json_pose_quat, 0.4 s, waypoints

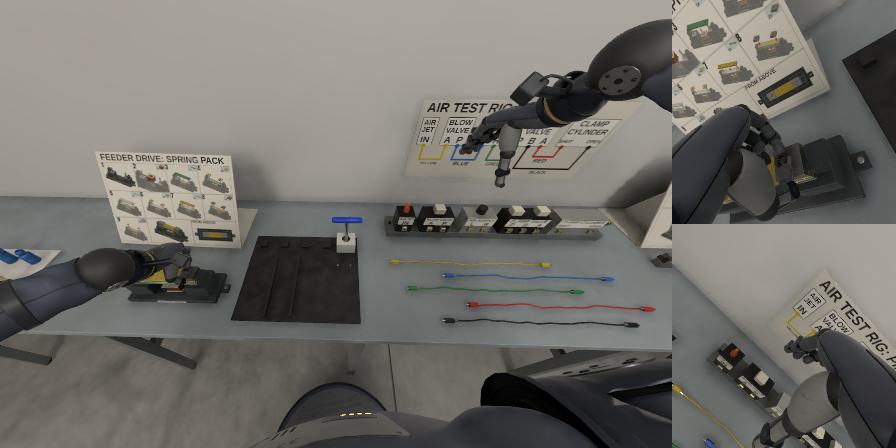R 467 -380 357, 0 0 -100, 100 0 0, 96, tips 15 -12 123, 21 106 124, 4 106 125, -13 107 122, -28 104 102. L 491 321 90, 0 0 -100, -100 0 0, 5, tips 18 -32 106, 18 -60 108, 6 -44 67, -10 -40 59, -21 -40 54. Base. Camera 127 -13 620, 65 -12 -75, -18 -98 0
{"right": {"position": [0.467, -0.380, 0.357], "rotation": [0.001, -0.707, -0.707, 0.000], "gripper": 0.096, "thumb": [0.015, -0.012, 0.123], "index": [0.021, 0.106, 0.124], "middle": [0.004, 0.106, 0.125], "ring": [-0.013, 0.107, 0.122], "little": [-0.028, 0.104, 0.102]}, "left": {"position": [0.491, 0.321, 0.090], "rotation": [0.000, -0.709, 0.706, 0.002], "gripper": 0.005, "thumb": [0.018, -0.032, 0.106], "index": [0.018, -0.060, 0.108], "middle": [0.006, -0.044, 0.067], "ring": [-0.010, -0.040, 0.059], "little": [-0.021, -0.040, 0.054]}, "base": [0.000, 0.000, 0.000]}

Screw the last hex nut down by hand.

{"left": {"position": [0.492, 0.321, 0.090], "rotation": [0.001, -0.482, 0.876, -0.001], "gripper": 0.000, "thumb": [0.018, -0.037, 0.104], "index": [0.019, -0.053, 0.105], "middle": [0.006, -0.044, 0.064], "ring": [-0.010, -0.042, 0.057], "little": [-0.021, -0.041, 0.052]}}
